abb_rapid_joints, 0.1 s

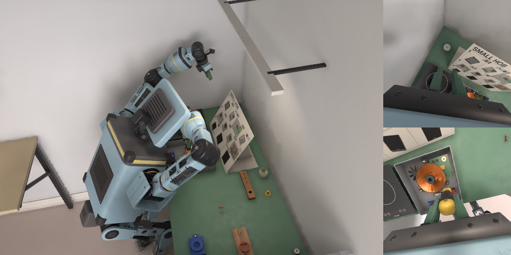R joints 168 21 -100 115 129 -80 107, 359 -40 218, 2 1 -100, -34 -94 -1, 31. L joints 152 25 -84 49 91 -105 25, 662 270 353, 29 -1 -96, 0 -100 1, 22. Torso joints 306. Base. Camera -68 -1159 1454, 28 67 -68, 89 -44 -8
T_ROB_R: MoveAbsJ [167.7,21.4,-100.4,115.5,129.2,-79.7,106.7], vmax, fine, tool0;
T_ROB_R: g_MoveTo 31.0;
T_ROB_L: MoveAbsJ [151.9,25.3,-83.7,49.0,91.1,-104.8,24.7], vmax, fine, tool0;
T_ROB_L: g_MoveTo 22.0;
Set_torso [305.9];
Set_base [0.0,0.0,0.0];

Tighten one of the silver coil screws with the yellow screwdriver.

T_ROB_R: MoveAbsJ [167.2,21.3,-101.5,116.2,129.2,-79.2,132.2], vmax, fine, tool0;
T_ROB_R: g_MoveTo 21.6;
T_ROB_L: MoveAbsJ [151.8,25.2,-83.7,48.8,91.1,-104.7,24.6], vmax, fine, tool0;
Set_base [0.1,-0.3,0.0];
